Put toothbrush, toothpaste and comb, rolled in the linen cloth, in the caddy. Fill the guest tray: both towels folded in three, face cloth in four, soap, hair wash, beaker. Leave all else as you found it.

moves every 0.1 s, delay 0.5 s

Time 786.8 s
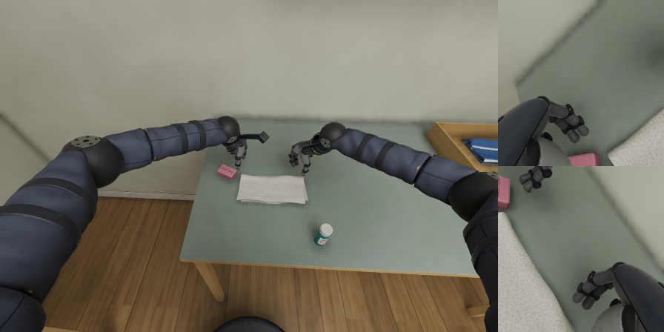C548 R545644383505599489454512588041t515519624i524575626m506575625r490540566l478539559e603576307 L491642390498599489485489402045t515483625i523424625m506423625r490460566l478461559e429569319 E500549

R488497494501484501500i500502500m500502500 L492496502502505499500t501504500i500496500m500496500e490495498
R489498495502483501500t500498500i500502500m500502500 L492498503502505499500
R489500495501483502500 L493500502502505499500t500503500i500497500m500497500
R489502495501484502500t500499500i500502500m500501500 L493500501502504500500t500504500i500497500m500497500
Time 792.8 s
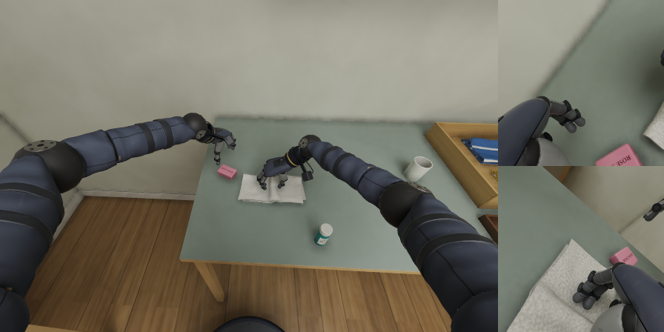C548 R522662376500600500400500502043t515517624i524575625m506575625r491540565l479540559e579590312 L477639394500600501455500411074t515498625i524409625m507408625r490460566l478461559e415568315 E500549

Rt501513496i500491498m500492498r500500497l501501497
Rt500502501i500496500m500497501r500500497
Rt500498502i500498501m500499501l500500498
Rt500498502m500499501r499500497l500500498
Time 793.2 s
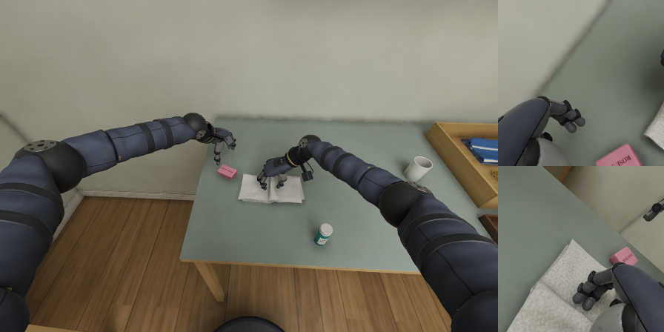C548 R522662376500600500400500502028t515528623i523571625m506570624r490540564l479539558e579590312 L477639394500600501455500411074t515498625i524409625m507408625r490460566l478461559e415568315 E500549

Rt499498501i500498500l500500498
Rm500498501r500501498l500501498
Rt499499501
Rt500501500i500497500m500498500r500502499
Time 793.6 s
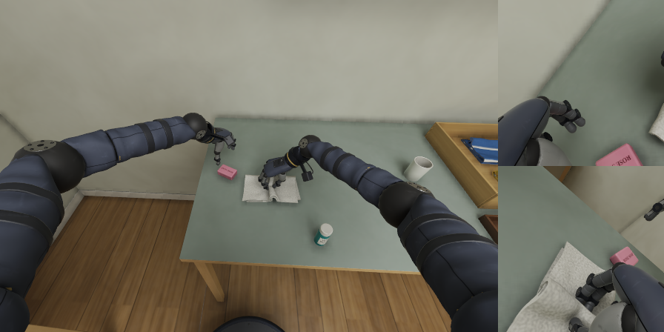C548 R522663376500600500400500502010t516539621i523564624m506564623r491540560l479540555e579590312 L477639394500600501455500411074t515498625i524409625m507408625r490460566l478461559e415568315 E500549

Rt500508498i500494499m500495498
Rt501514495i499491498m500492497l500501500
Rt502520492i499489496m499490496r499501499
Rt502520491i498489496m499490496l500501499
Rt502520491r500501499
Ri498489496m500491496
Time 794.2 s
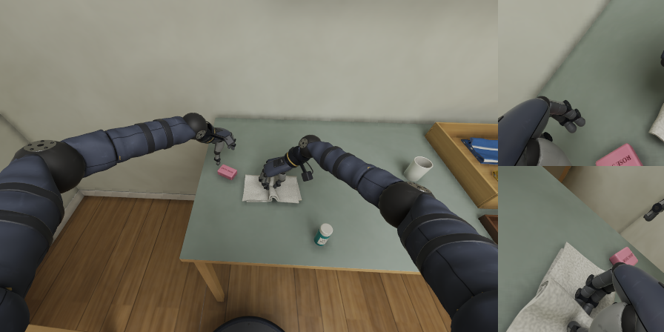C548 R522662376500600500400500502011t516536623i523562625m506562624r490541557l479541552e579590312 L477639394500600501455500411074t515498625i524409625m507408625r490460566l478461559e415568315 E500549

Rt502520491m500490496
hold
hold
Ri499488496
Rt502521491
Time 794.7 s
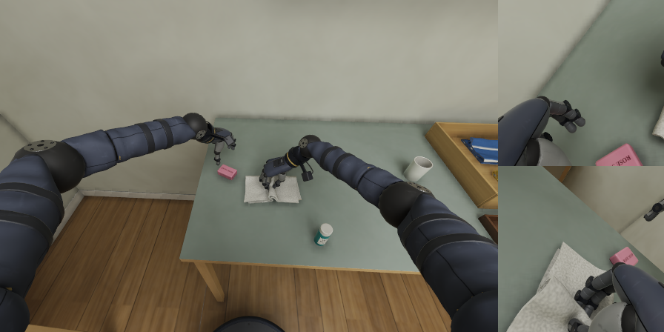C548 R522662376500600500400500502005t517539622i523559624m506558623r490543556l478542551e579590312 L477639394500600501455500411074t515498625i524409625m507408625r490460566l478461559e415568315 E500549

hold
Rm499490496
Ri498488496
Rm499489496
hold
R502500500t501522490
R502497499i498487496
R502494499
R501491500t502523490m499489495e506493502
R500488500
R500487500t502524490i498487495
R500486500m500489495
R500485500
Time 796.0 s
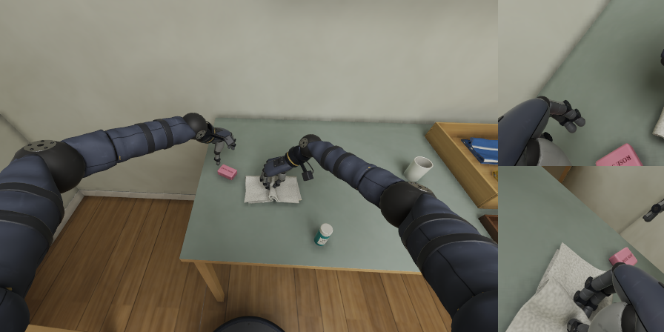C548 R522661376500600500400500502004t517539623i523558625m506557624r490543556l478542551e580590312 L477639394500600501455500411074t515498625i524409625m507408625r490460566l478461559e415568315 E500549

R500485500t502524489
R500483500500501500500t501525489m500488494
R501481500500503500500i497486495
R501479499500503500500
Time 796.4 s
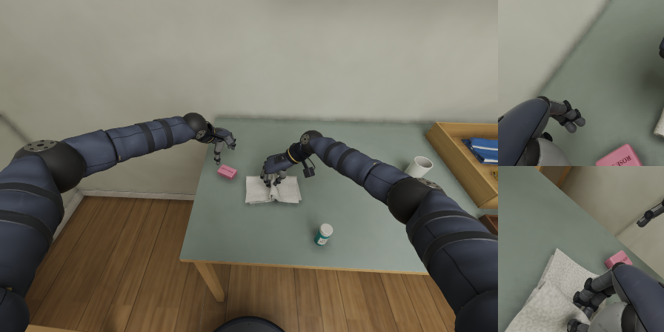C548 R523656376500600500400500502004t517539623i524558625m505557624r490543556l478542551e583587313 L477639394500600501455500411074t515498625i524409625m507408625r490460566l478461559e415568315 E500549

R501478498500503500500
R502476498
R502476498499502500500m498487494e511486500
R501478499499503500500
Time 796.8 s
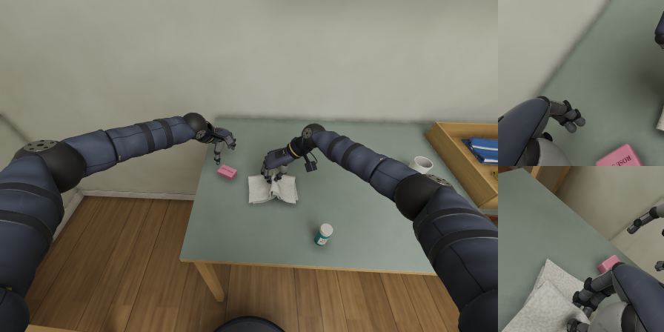C548 R523649376500600500400500503004t517539623i524558625m507557624r490543556l478542551e587584313 L477639394500600500455500411074t515498625i524409625m507408625r490460566l478461559e415568315 E500549

R501479500500503500500
R501481499500503500500t501526488
R501484499500503500500
R502488498500507500500
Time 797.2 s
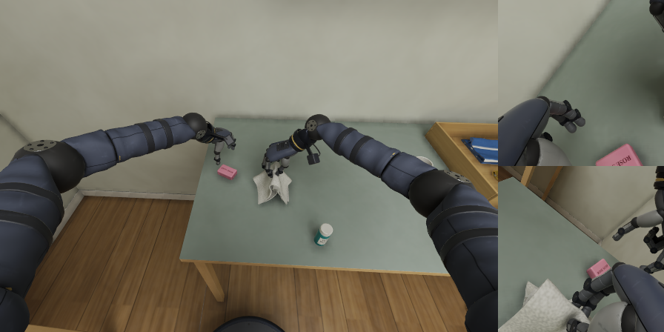C548 R523640375500600500400500507004t517539623i525558625m507557624r490543556l478542551e591579312 L477639394500600501455500411074t515498625i524409625m507408625r490460566l478461559e415568315 E500549

R503491498500511500500
R505493497500514500500i496486494
R507493497500516501500
R510493496500516501500
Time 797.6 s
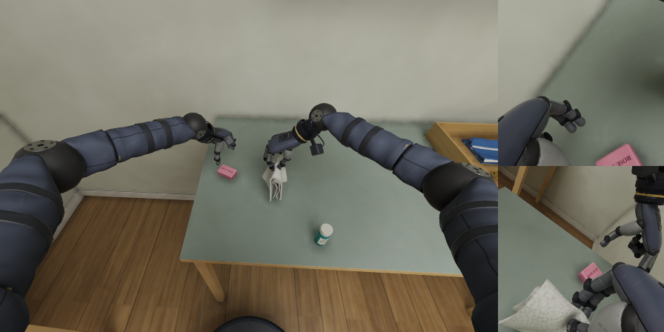C548 R524631375501600500401501511003t517539624i525558625m507557625r490543556l478542551e595575312 L477639394500600500455500411074t515498625i524409625m507408625r490460566l478461559e415568315 E500549

R511493495500516500500e518490491
R513494495500516500500
R514494494500517500500
R515494493500517500500
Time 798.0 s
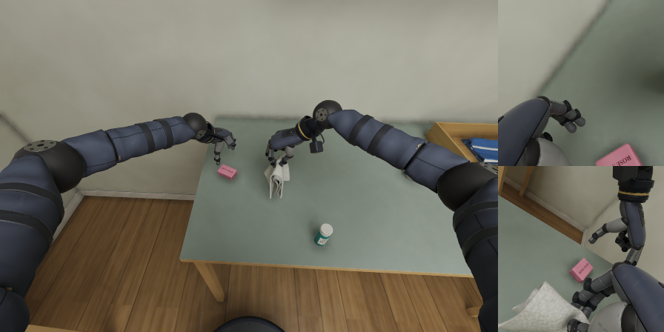C548 R526627374500600500404500528004t516539623i524558625m507557625r490543556l478542551e601574309 L477639394500600500455500411074t515498625i524409625m507408625r490460566l478461559e415568315 E500549

R517494493500516500500
R519496493499516500500
R520497492499517500500
R521498491500517499500
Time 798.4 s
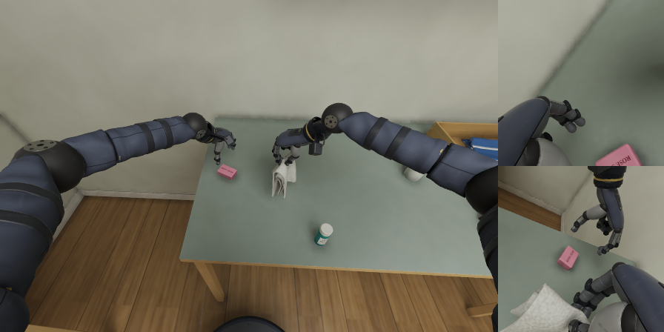C548 R531624372500600500414500551004t514539623i523558625m507557625r490543556l478542551e609570305 L477639394500600500455500411074t515498625i524409625m507408625r490460566l478461559e415568315 E500549

R521498491500516499500
R519498492500514500500
R517499493500512500500
R512500495500509500500
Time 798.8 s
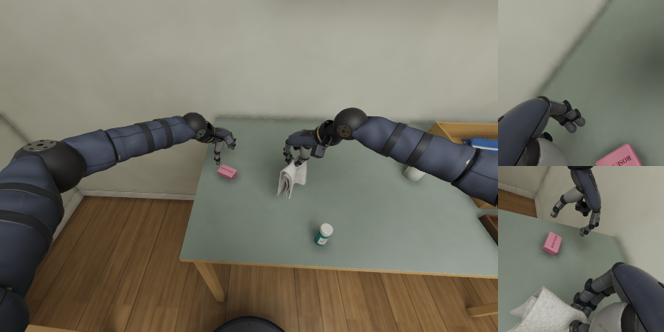C548 R538622369500600500429500570003t513539623i523557625m507558625r490543556l478542551e616568299 L477639394500600501455500411074t515498625i524409625m507408625r490460566l478461559e415568315 E500549

R507500497500506500500
R504500499
hold
hold
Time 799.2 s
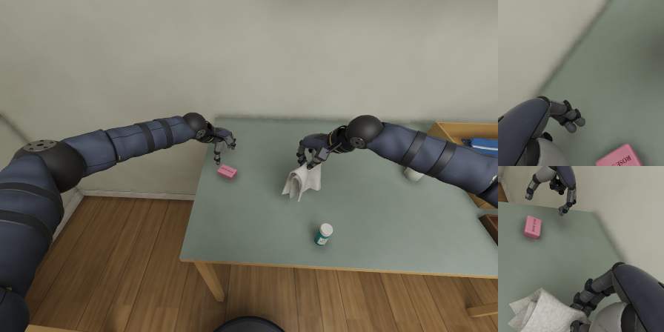C548 R546621366500600500445500583003t512540623i523557625m507558625r490543556l478542551e621567294 L477639394500600501455500411074t515498625i524409625m507408625r490460566l478461559e415568315 E500549

hold
hold
hold
hold
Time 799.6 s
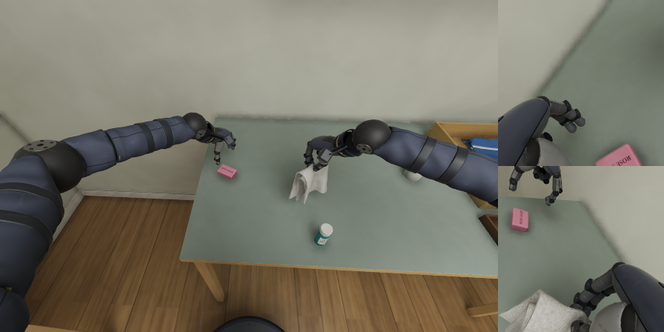C548 R550622365500600500453500588003t512540623i523557625m507558625r490543556l478542551e623567291 L477639394500600500455500411074t515498625i524409625m507408625r490460566l478461559e415568315 E500549

L500504499
L500509499t500501500i500501500
L500515499500501500500t500496500i500503500m500502500r500500499
L500520499t500498500r500499500
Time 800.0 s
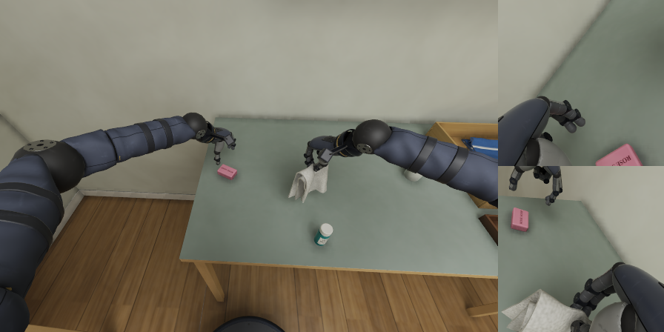C548 R550622365500600500453500588003t512540623i523557625m507558625r490543556l478542551e623567291 L477639394500600501455500411074t515498625i524409625m507408625r490460566l478461559e415568315 E500549

L500524498500501500500t500497500r500500499e507510500
L501525498t500492500i500505500m500505499r500500498l501500498
L501523498500501500500t500499500i500502500m500501500r500501500l501500500
L500521498i500499500r500500501
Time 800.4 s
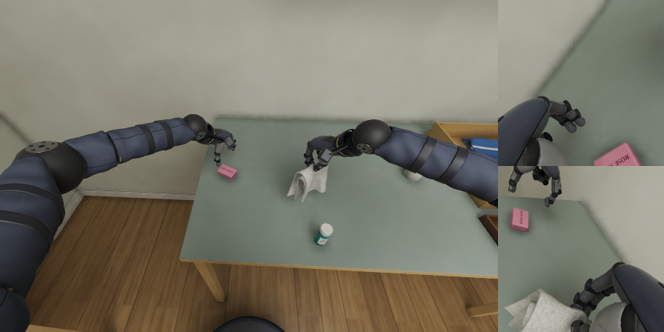C548 R550621365500600500453500588003t512540623i523557625m507558625r490543556l478542551e623567291 L477642394500600500455500411074t515498625i524409625m507408625r490460566l478461559e416570315 E500549

L499519499
L499517500l500500501
L499514500
L501509500
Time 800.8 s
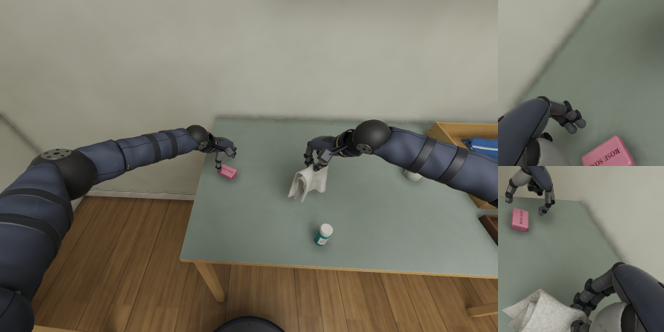C548 R550622365500600500453500588003t512540623i523557625m507558625r490543556l478542551e623567291 L478652393500600500454500411064t515492625i524414625m506413625r490460565l479461558e419575314 E500549

L501506500
L500504500
hold
hold
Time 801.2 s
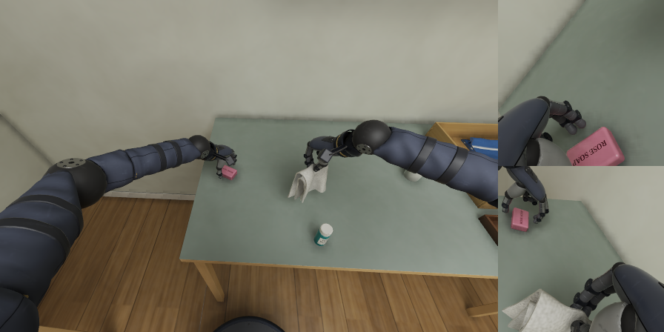C548 R550622365500600500453500588003t512540623i523557625m507558625r490543556l478542551e623567291 L477660393500600500453500412068t515494625i524412625m507411625r490460566l479461559e421580314 E500549

hold
Lt500493500i500509500m500508500
Lt500489500i500513500m500512500
Lt500489500i500512500m500512500
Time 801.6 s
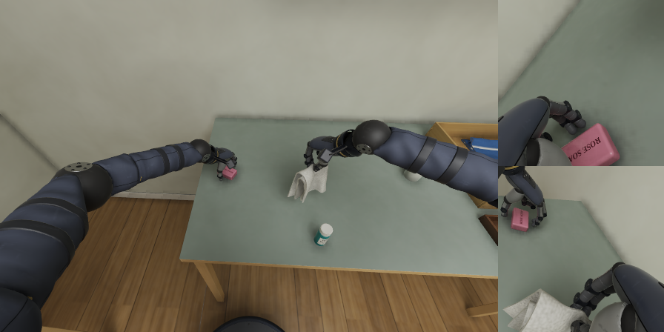C548 R550622365500600500453500588003t512540623i523557625m507558625r490543556l478542551e623567291 L478663393500600500453500412068t515494625i524412625m507411625r490460566l479461560e422581313 E500549

Lt500490500i500512500m500512500
Lt500491500i500505500m500505500
Lt500502500i500501500m500501500
Lt501495499i500502500m500502499r500500499l500500499
Lt501488498i499506499m500506498r500500497l500500497
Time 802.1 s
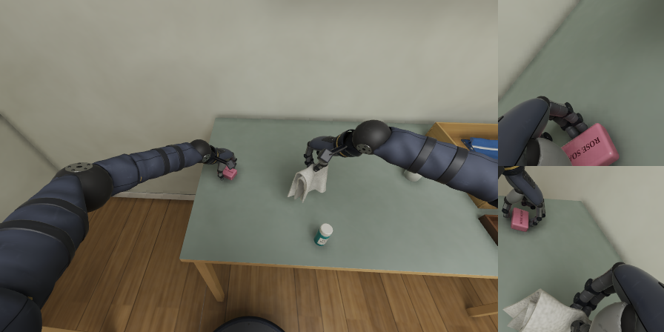C548 R550622365500600500453500588003t512540623i523557625m507558625r490543556l478542551e623567291 L478663393500600500453500412048t515485625i524423625m506422625r490460566l479461560e422581313 E500549

Lt501482496i499508498m499508497l501500497
Lr500500497
R500499499500501500500 Lt501482496i499510498m499510497r500500497l501499498
Lm500510498l501500498
R500500500 Lr500500497l500500498
Lr500500497l500500498
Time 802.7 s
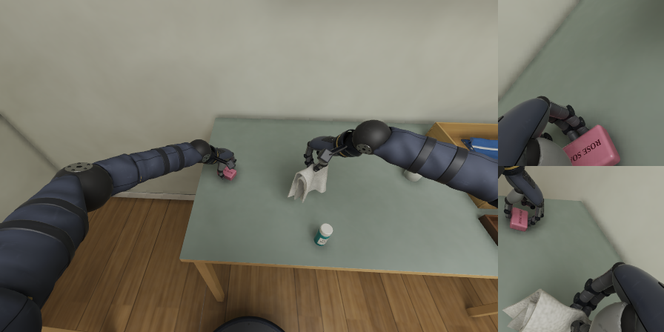C548 R550622365500600500453500588003t512540623i523557625m507558625r490543556l478542551e623567291 L478663393500600500453500412040t515482624i524427625m506427625r490460563l479461557e422581313 E500549

hold
Lr500499497l500499498
L500498500
L500496500
L499493500r499499499l500499499
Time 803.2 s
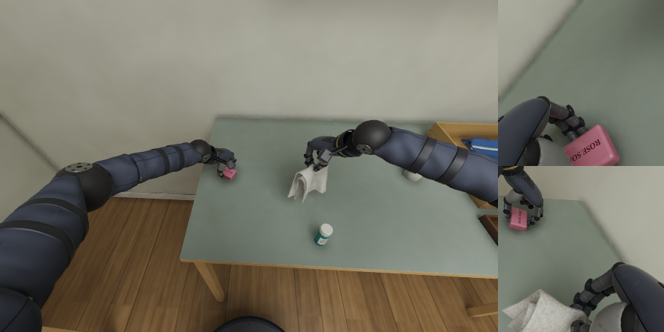C548 R550622365500600500454500589003t512540623i523557625m507558625r490543556l478542551e623567291 L478663393500600500453500412040t515482624i523427625m506427625r490460560l479461554e422581313 E500549

L499490499
L500486499
L501482498t501482497r500498499
L500479498500499500500e491485502
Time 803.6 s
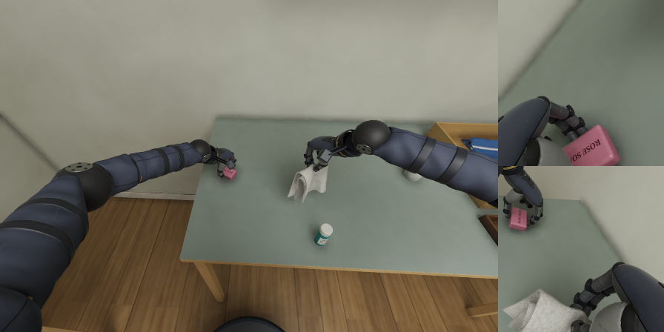C548 R550622365500600500453500589003t512540623i523557625m507558625r490543556l478542551e623567291 L478662393500600500453500412040t515482624i523427625m506427625r490459557l479460552e422581313 E500549

L499478497500497500500
L497477492500495500500
L492475487500494500500
L487473481499493500500
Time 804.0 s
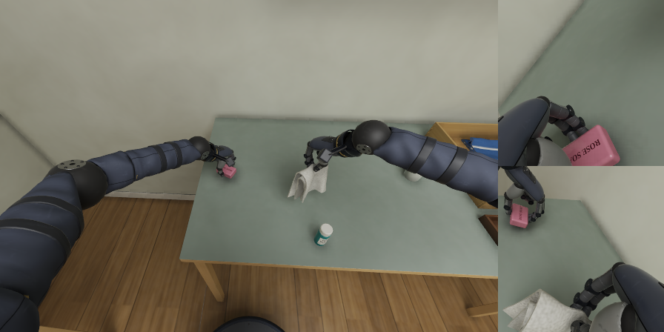C548 R550622365500600500453500589003t512540623i523557625m507558625r490543556l478542551e623567291 L478658393500600500453500412040t515482624i523427625m506427625r490458557l478459551e419578314 E500549

L483474474499492500500
L480472469500491500500
L478471464500492500500e464483481
L477472463499493500500
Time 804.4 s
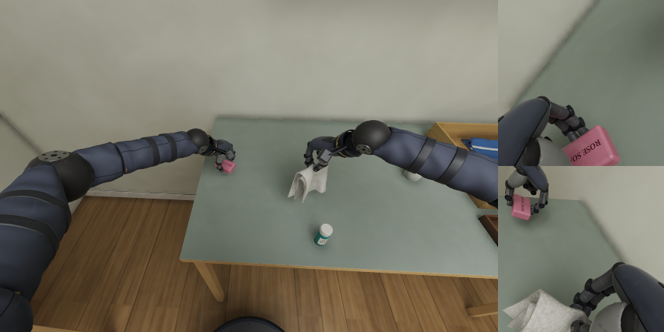C548 R550622365500600500453500589003t512540623i523557625m507558625r490543556l478542551e623567291 L477648390500600501458500409040t515483624i523428625m506427625r490457556l478459551e412571313 E500549

L478475465499493500500
L482480471499495500500
L487486479499497501500
L492492488499498501500
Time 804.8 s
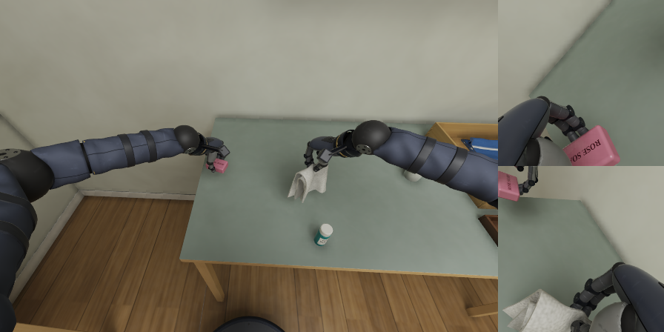C548 R550622365500600500453500589003t512540623i523557625m507558625r490543556l478542551e623567291 L469636379500600501470501405040t515483624i523428625m506427625r490457556l478459551e398565306 E500549

L497496496
L500499499
hold
hold
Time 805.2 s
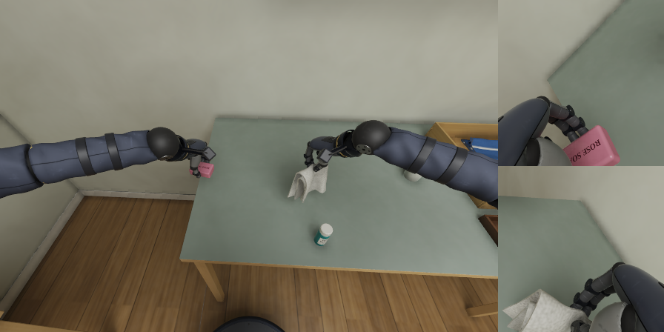C548 R550622365500600500453500589003t512540623i523557625m507558625r490543556l478542551e623567292 L462627366500600501478501403040t515483624i523428625m506428625r490457556l478459551e389562299 E500549

hold
R501496499500502500500
R503493498500504500500
R506489497500507500500
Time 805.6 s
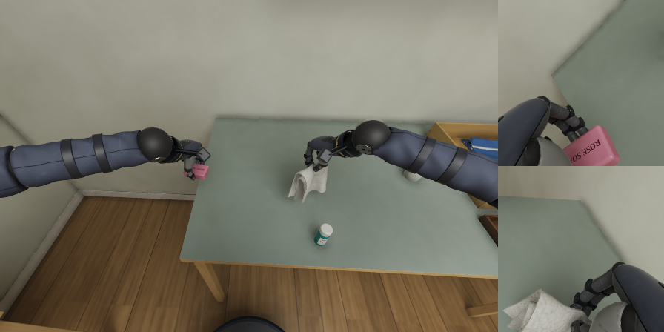C548 R550622365500600500453500589003t512540623i523557625m507558625r490543556l478542551e623567291 L460625363499600500480500402040t515483624i523428625m506428625r490457556l478459551e386561296 E500549

R507486495500510500500
R509484494500512500500
R510482494500513500500
R510481495499513500500
R510481495499513499500e504489498
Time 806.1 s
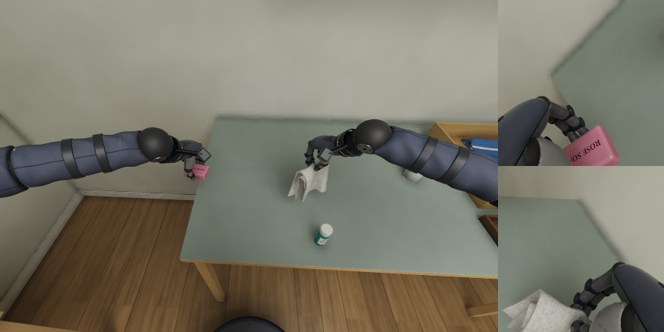C548 R551620364500600500457500590003t511540623i523557625m507558625r490543556l478542551e624566290 L460625363499600500480500402040t515483624i523428625m506428625r490457556l478459551e386561297 E500549

R509483494500513499500
R508485494500511500500
R506488496500508500500
R505492498500506500500
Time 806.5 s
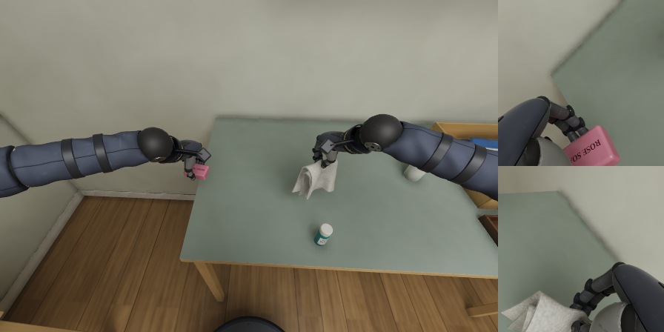C548 R555613362500600500474500597003t511540623i523557625m507559626r490543556l478542551e626564289 L460625363499600500479500402040t515483624i523428625m506428625r490457556l478459551e386561297 E500549

R503496499
hold
hold
hold
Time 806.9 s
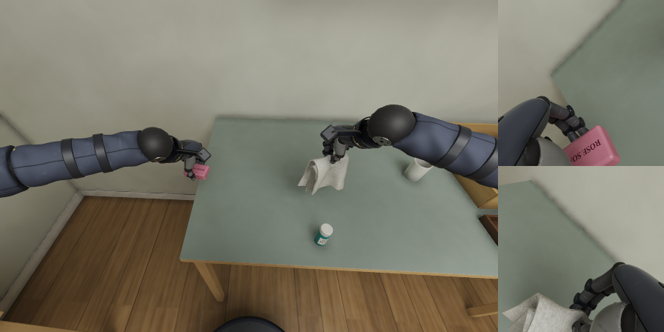C548 R559606359500600500491500600003t510540623i523556625m507559626r490543556l478542551e627561288 L460625363499600500479500402040t515483624i523428625m506428625r490457556l478459551e387561297 E500549

hold
B500500497
B500500491
B500500483
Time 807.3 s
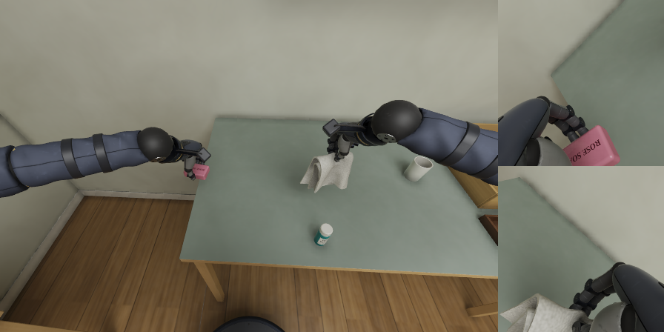C548 R560604359500600500495500600003t510540623i523556625m507559626r490543556l478542551e627560287 L460625363499600500479500402040t515483624i523428625m506428625r490457556l478459551e386561297 E500549

B500500476
R502500499 L502499500 B500500470
B500500464
Lt500481496 B500500457
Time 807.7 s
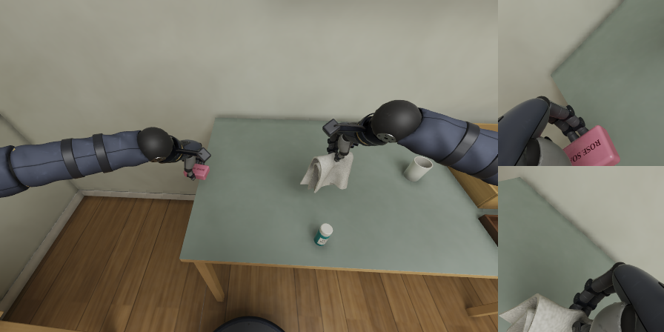C548 R560604359500600500495500600003t510540623i523556625m507559626r490543556l478542551e627560287 L460625363499600500480500402040t515483624i523428625m506428625r490457556l478459551e386561297 E500549

B500500451
B500500446
R501500499500501500500 B500500441
L501500500 B500500436
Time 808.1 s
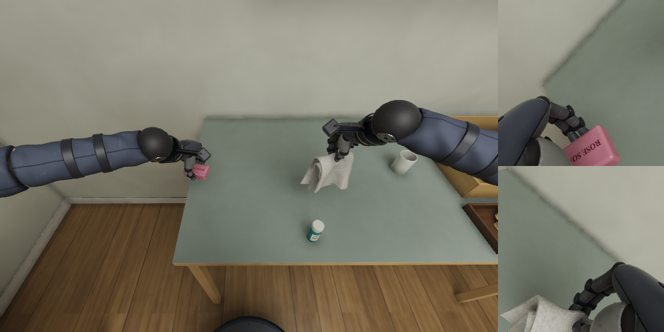C548 R560604359500600500495500600003t510540623i523556625m507559626r490543556l478542551e628560285 L460625363499600500479500402040t515483624i523428625m506428625r490457556l478459551e388561298 E500549

B500500431
B500500427
L501499499 B500500424
R501499499 B500500421
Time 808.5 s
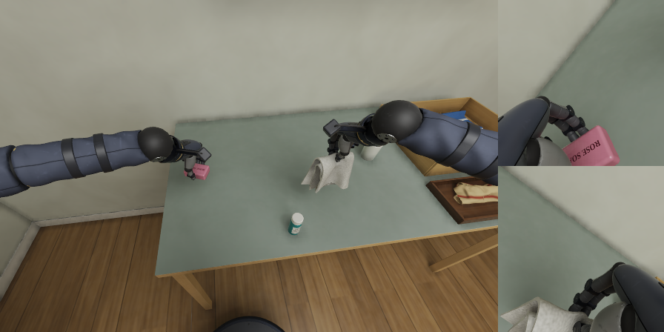C548 R560604359500600500495500600003t509540623i523556625m507559626r490543556l478542551e629560284 L460625363499600500480500402040t514482624i523428625m506427625r490457556l478459551e388561299 E500549

B500500419
Lt502482497 B500500417
B500500416
B500500415
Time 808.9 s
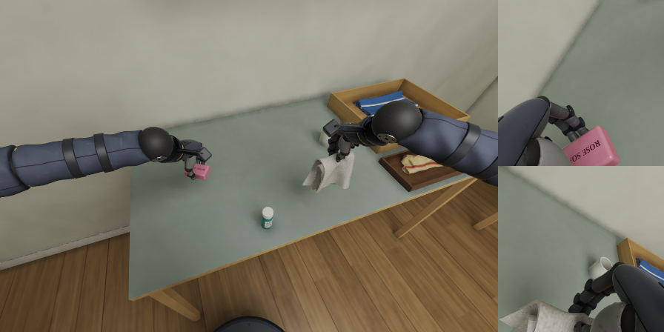C548 R560604359500600500496500600002t508540622i522555625m507559626r490543556l478542551e629560283 L460625363499600500480500402040t514482624i523428625m506427625r490457556l478459551e389561300 E500549

B500500415
B500500415
B500500416
B500500418
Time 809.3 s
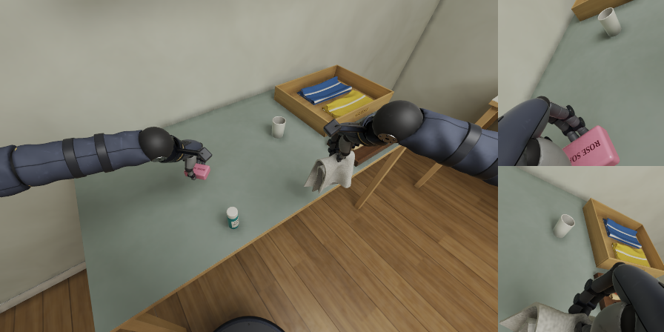C548 R560604359500600500496500600002t508540622i522555624m507559626r490543556l478542551e627560287 L460625363499600500479500402040t514482624i523428625m506427625r490457556l478459551e387561297 E500549

Rt511524490 B500500420
B500500423
B500500427
B500500431
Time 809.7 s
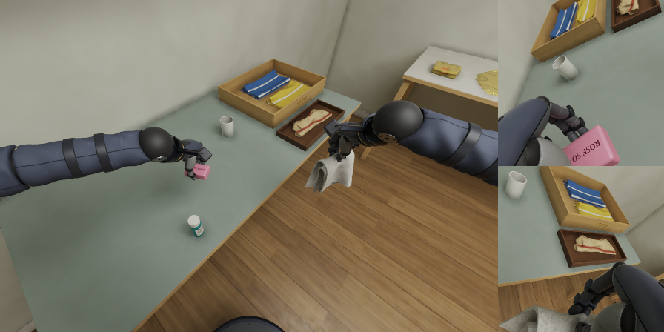C548 R560604359500600500496500600001t507541622i522555624m507559626r490543556l478542551e629560283 L460625363499600500479500402040t515483624i523428625m506427625r490457556l478459551e389561300 E500549

B500500435
R499500500 B500500439
B500500445
L499500500 B500500451
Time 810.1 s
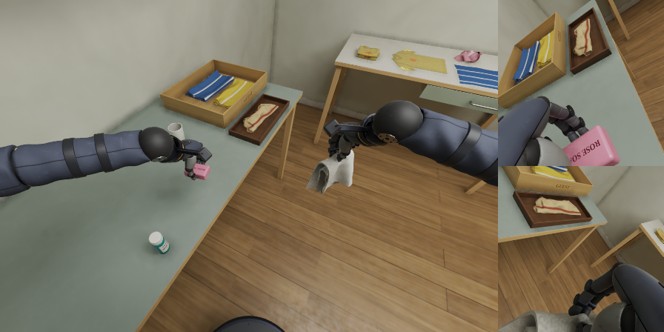C548 R560604359500600500496500600001t506541622i522554624m507559626r490543556l478542551e627560287 L460625363499600500479500402040t515483624i523428625m506427625r490457556l478459551e387561297 E500549

B500500456
Ri499490496 B500500462
R499499500 L499499499 B500500469
Rm498484492 B500500476
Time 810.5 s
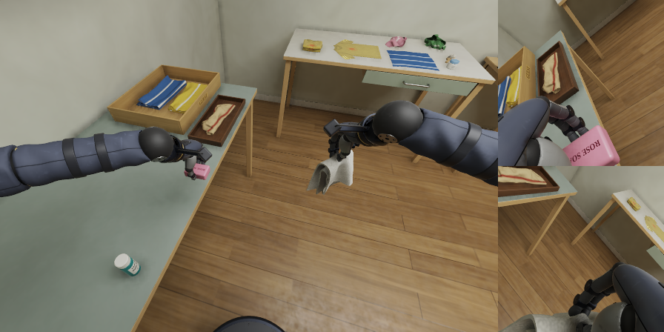C548 R560604359500600500496500600000t505541622i522554624m507559626r490543556l478542551e628560285 L460625363499600500479500402040t515483624i523428625m506427625r490457556l478459551e388561299 E500549

B500500483
R498500500t512524490 L498500500 B500500489
hold
B503500500
